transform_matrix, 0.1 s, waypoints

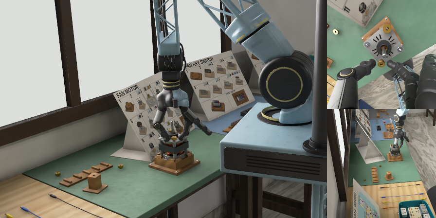R 506 -228 936, 0 0 -100, -82 -57 0, 29, tips 0 -27 176, 30 118 162, 0 25 178, -30 122 160. Base. Camera -184 1257 1524, 42 -86 -29, -90 -42 -6
matrix: 0.566 -0.824 0.001 0.506 -0.824 -0.566 0.001 -0.228 0.000 -0.002 -1.000 0.936; gripper: 0.029; thumb: 0.000 -0.027 0.176; index: 0.030 0.118 0.162; middle: 0.000 0.025 0.178; ring: -0.030 0.122 0.160
base: 0.000 0.000 0.000

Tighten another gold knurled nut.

matrix: 0.732 -0.682 0.001 0.506 -0.682 -0.732 0.002 -0.228 -0.001 -0.002 -1.000 0.936; gripper: 0.030; thumb: 0.000 -0.028 0.176; index: 0.030 0.123 0.158; ring: -0.030 0.125 0.157
base: 0.000 0.000 0.001
